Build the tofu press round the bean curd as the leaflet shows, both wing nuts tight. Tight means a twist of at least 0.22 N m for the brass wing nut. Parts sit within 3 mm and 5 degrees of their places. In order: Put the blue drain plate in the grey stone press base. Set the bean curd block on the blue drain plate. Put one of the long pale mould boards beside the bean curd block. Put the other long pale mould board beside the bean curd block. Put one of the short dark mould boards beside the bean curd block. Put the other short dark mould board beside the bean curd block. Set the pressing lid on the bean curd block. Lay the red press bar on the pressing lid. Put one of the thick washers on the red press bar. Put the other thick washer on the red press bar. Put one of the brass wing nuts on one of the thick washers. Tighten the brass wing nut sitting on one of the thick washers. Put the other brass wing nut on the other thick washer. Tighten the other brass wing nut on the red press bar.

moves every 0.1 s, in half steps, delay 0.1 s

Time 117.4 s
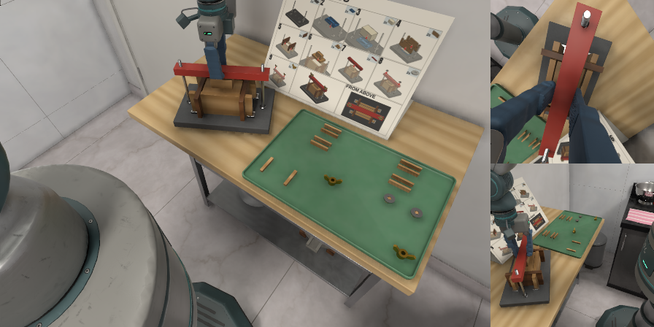C553 R477619418500600498516502599029e458482360

R500504498
R499502496
R500496498
hold
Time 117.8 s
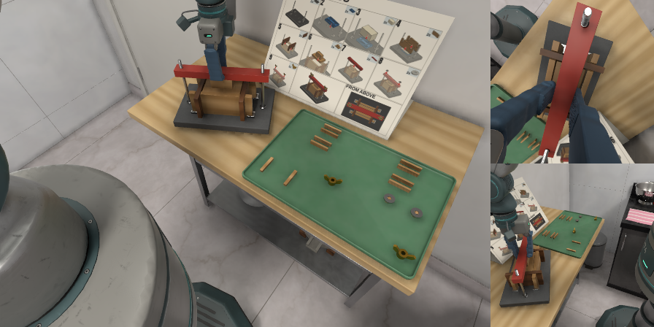C553 R477619418500600498516502599029e458482360

hold
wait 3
R499498496500500500515
R499498496500500500510
hold
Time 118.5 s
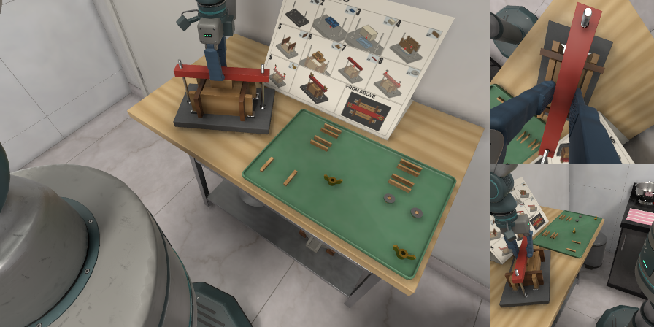C553 R477619418500600498516502599030e458482360

R500498498
hold
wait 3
R500490500
R500480502
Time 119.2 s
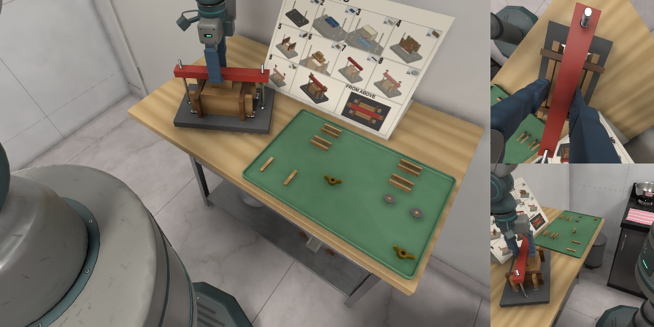C553 R477619418500600498516502599039e458482360

R500468502502500500500
R502462498
R501462482502502500500
R502466463502504500500
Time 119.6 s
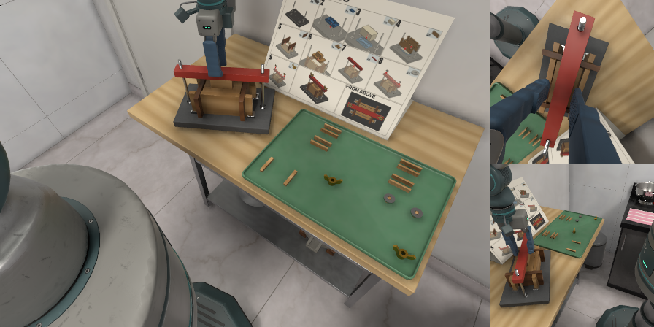C553 R477613418500600499516501599039e457477356

R502478441502506500500
R505490426500508500500
R510498417500510500500
R519502414500512500503
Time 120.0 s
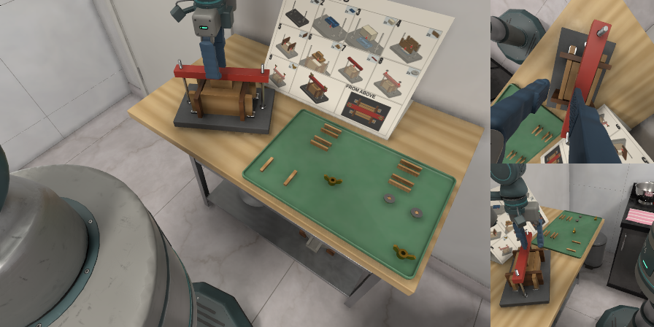C553 R478609405500600500521500598039e458468349

R530504417500512500500
R545508427500512500500
R559510438500512500500
R570514447500510500495
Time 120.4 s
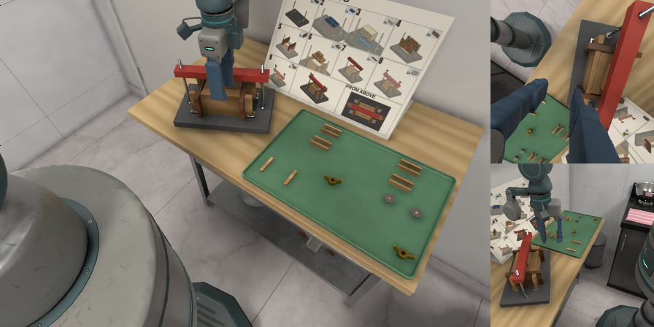C553 R486611389500600501530499595042e465465343

R573514453499510498500
R573514455499510498500
R574516458501510497506
R576516459502512499500
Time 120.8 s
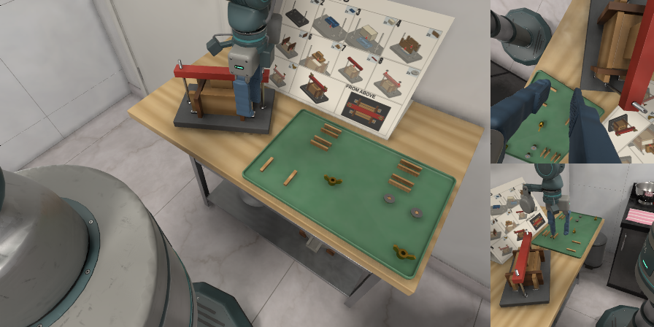C553 R502615379500600502537498593037e476468339

R574516459502512499500
R574516459501510497500
R573516459501510497500
R573514458501510497500
